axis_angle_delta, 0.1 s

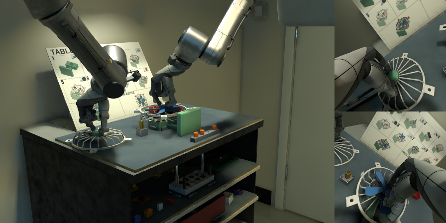R 628 -30 80, 0 0 -100, 99 13 0, 8, tips 17 33 122, 19 66 124, 7 47 78, -11 44 69. L 642 209 40, 0 0 -100, -99 -13 0, 14, tips 16 -30 122, 18 -71 123, 7 -49 69, -11 -47 61. Camera -245 675 346, 75 -62 -25, -64 -77 -2

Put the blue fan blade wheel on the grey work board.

right position: 0.0 0.1 1.1; rotation: -0.05 0.06 -1.00 0.4; gripper: 0.0; thumb: 0.1 0.6 -0.2; index: 0.1 -0.6 -0.3; middle: 0.0 0.0 -0.3; ring: 0.0 0.0 -0.3
left position: 0.0 0.0 0.0; rotation: 0.97 0.25 0.03 0.1; gripper: 0.0; thumb: 0.0 -0.6 -0.2; index: 0.1 0.5 -0.2; middle: 0.0 0.0 -0.1; ring: 0.0 0.0 -0.1
